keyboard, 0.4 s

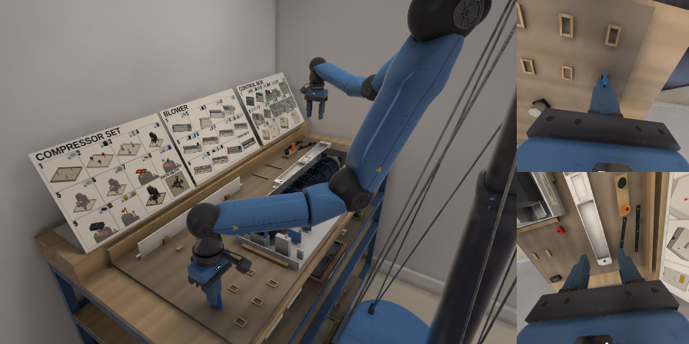R 257 463 1459, 0 100 -1, -79 0 62, 51. L -119 618 544, 0 100 0, -56 0 -83, 2. Base. Camera 666, -1 46 89, 100 2 0

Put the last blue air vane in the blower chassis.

L> d1 r14 w1 x2
